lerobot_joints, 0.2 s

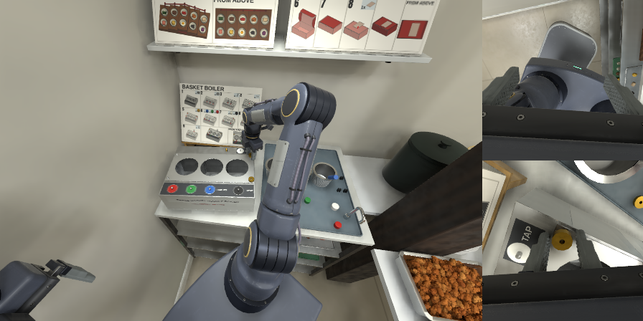R joints 50 25 14 90 -26 56 83, 387 -516 157, 0 0 -100, -95 30 0, 33. L joints -42 -12 -4 113 -16 91 60, 251 156 381, 0 0 -100, 34 -94 0, 110. Torso joints 593. Base. Head -47 48. Camera 26 -58 765, 46 -49 -75, -73 -68 0
{"right_j1.pos": 49.9, "right_j2.pos": 24.7, "right_j3.pos": 14.1, "right_j4.pos": 90.2, "right_j5.pos": -26.4, "right_j6.pos": 56.0, "right_j7.pos": 83.0, "right_grip.pos": 30, "left_j1.pos": -41.9, "left_j2.pos": -11.5, "left_j3.pos": -3.8, "left_j4.pos": 113.4, "left_j5.pos": -16.4, "left_j6.pos": 90.7, "left_j7.pos": 59.6, "left_grip.pos": 100, "t1.pos": 593.3, "forward.pos": 0.0, "left.pos": 0.0, "turn_left.pos": 0.0, "pan.pos": -47.0, "tilt.pos": 48.1}

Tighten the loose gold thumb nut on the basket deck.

{"right_j1.pos": 53.9, "right_j2.pos": 25.1, "right_j3.pos": 19.8, "right_j4.pos": 90.1, "right_j5.pos": -29.3, "right_j6.pos": 57.1, "right_j7.pos": 56.6, "right_grip.pos": 30, "left_j1.pos": -41.9, "left_j2.pos": -11.5, "left_j3.pos": -3.8, "left_j4.pos": 113.4, "left_j5.pos": -16.4, "left_j6.pos": 90.7, "left_j7.pos": 59.6, "left_grip.pos": 100, "t1.pos": 593.3, "forward.pos": 0.1, "left.pos": 0.0, "turn_left.pos": 0.0, "pan.pos": -46.9, "tilt.pos": 48.1}
